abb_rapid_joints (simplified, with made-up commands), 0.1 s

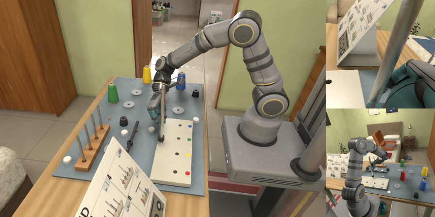R joints 3 24 -13 108 55 69 -87, 429 48 145, -36 31 -88, 65 76 1, 3, tips 13 28 104, 13 50 105, 6 38 53. Torso joints 531. Base. Camera 357 664 662, 9 -80 -59, -99 -13 3
MoveAbsJ [3.4,23.8,-12.9,108.3,55.5,69.3,-86.6], v10, fine, tool0;
g_MoveTo 3.4;
Set_thumb [12.7,27.8,103.9];
Set_index [13.5,49.7,104.9];
Set_middle [5.5,37.9,53.0];
Set_torso [530.5];
Set_base [0.0,0.0,0.0];

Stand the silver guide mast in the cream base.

MoveAbsJ [3.3,24.5,-12.7,108.2,54.9,69.4,-87.5], v50, fine, tool0;
g_MoveTo 0.0;
Set_thumb [13.7,38.6,100.6];
Set_index [15.1,39.1,101.1];
Set_middle [5.5,37.3,53.6];
Set_base [0.0,0.3,0.0];
